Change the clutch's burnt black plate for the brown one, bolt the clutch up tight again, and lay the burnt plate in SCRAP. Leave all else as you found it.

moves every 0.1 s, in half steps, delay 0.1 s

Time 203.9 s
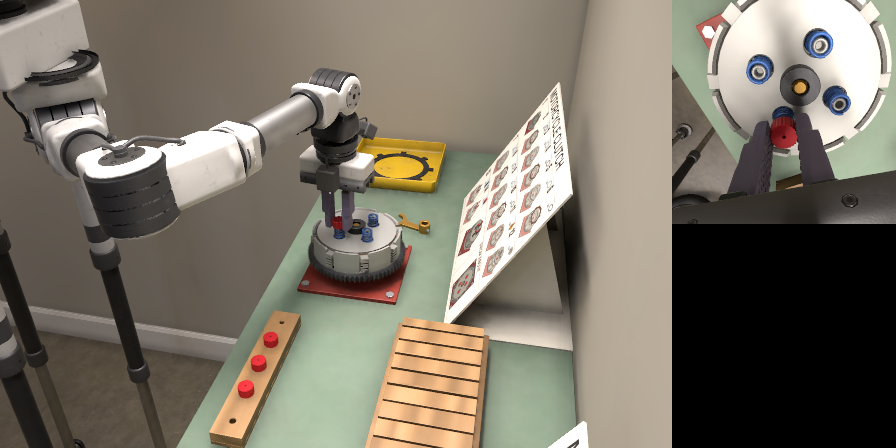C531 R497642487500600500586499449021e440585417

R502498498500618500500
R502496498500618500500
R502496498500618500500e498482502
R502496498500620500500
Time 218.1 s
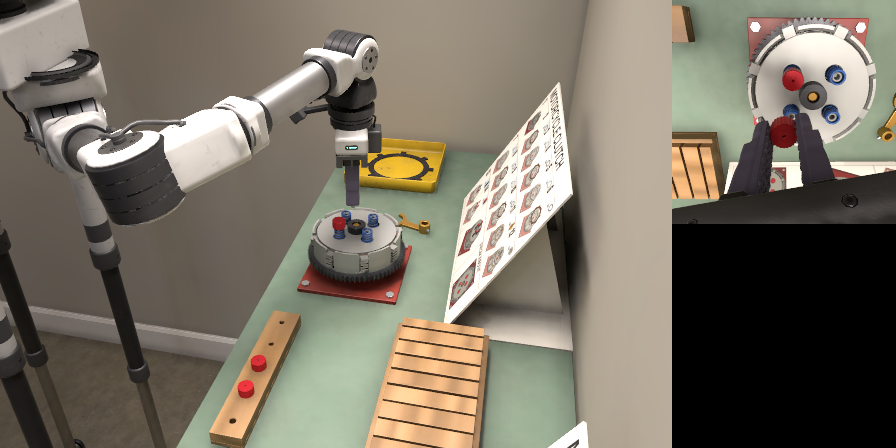C531 R504627486500600500494500600021e441581419

R539516555500426498500
R521524533500444498500
R508528515502464498500
R503520504502482500500
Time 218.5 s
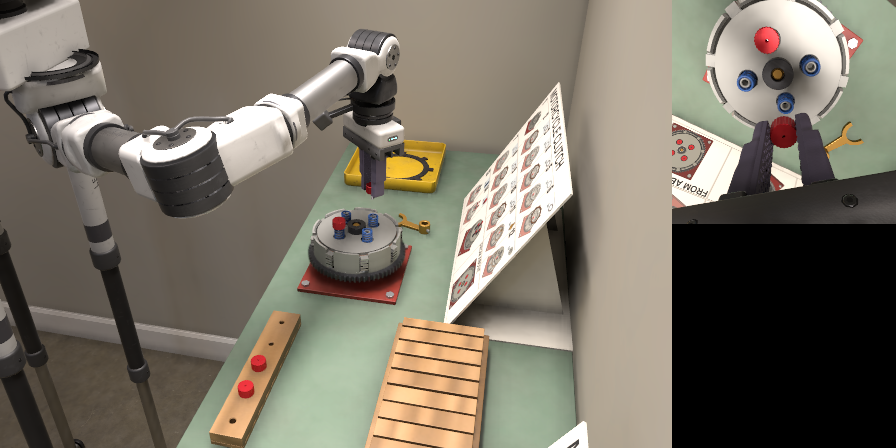C531 R511631496500600500447500585021e453584427

R500506500500494500500
hold
hold
R500514498
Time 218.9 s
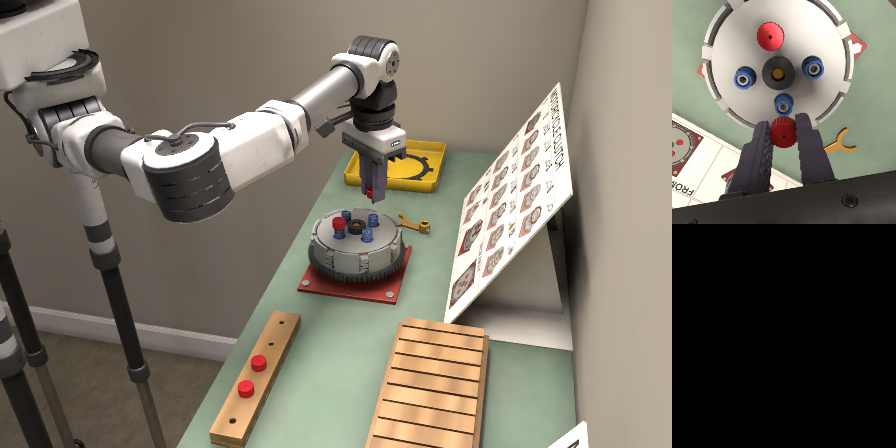C531 R512633496500600500443500582021e454586427

R499528496
R497530496
R498524498
R498520498
